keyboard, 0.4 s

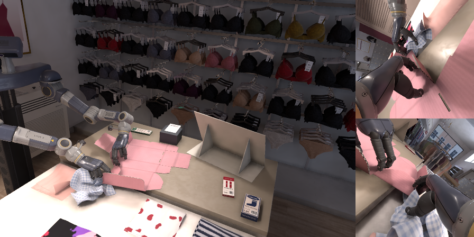R -318 802 999, 34 94 -7, 92 -34 -17, 63, tips 16 8 124, 24 86 125, 7 85 125, -10 40 66, -21 39 60. L -254 797 1154, 26 94 -23, 35 13 93, 64, tips 14 -7 124, 24 -86 125, 6 -87 126, -10 -40 66, -21 -39 60. Base. Camera 820, 3 41 91, 100 -7 0

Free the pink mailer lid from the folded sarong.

R> a5 r1 w1 x30 thumb 0 18 -2 index -1 -9 -1 middle 0 -8 -2 ring 0 0 -3 little 0 0 -3 L> z2
